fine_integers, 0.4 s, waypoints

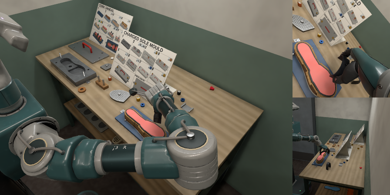R 524 -125 117, 0 0 -100, 90 44 0, 77, tips 15 2 125, 23 94 126, 6 94 125, -10 43 56, -22 41 51. Base. Camera 46 -519 772, 52 52 -68, 70 -71 -1
52352,-12519,11669,-16674,-26616,71,7692,1548,203,12491,2346,9408,12606,605,9382,12523,-999,4280,5589,-2186,4122,5114,0,0,0

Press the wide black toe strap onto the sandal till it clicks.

47913,-13186,11362,-21355,-22995,64,6197,1695,3681,12143,2262,7706,12695,635,7428,12319,-1011,4306,5576,-2144,4123,5108,17,-16,0
